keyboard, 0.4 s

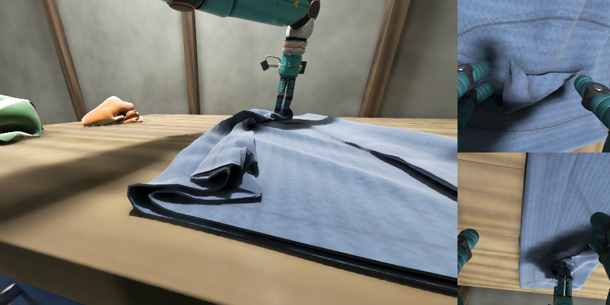R 225 -132 172, 5 97 23, -100 5 3, 109, tips 0 -64 146, 12 62 147, -12 62 147. L 168 12 524, -6 96 27, 22 -25 94, 80, tips 0 49 146, 12 -48 147, -12 -48 147. Base. Head 25 18. Camera 878, 0 31 95, 100 0 0

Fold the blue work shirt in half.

L> d1 r20 z20 thumb 0 12 0 index 0 -12 0 middle 0 -12 0
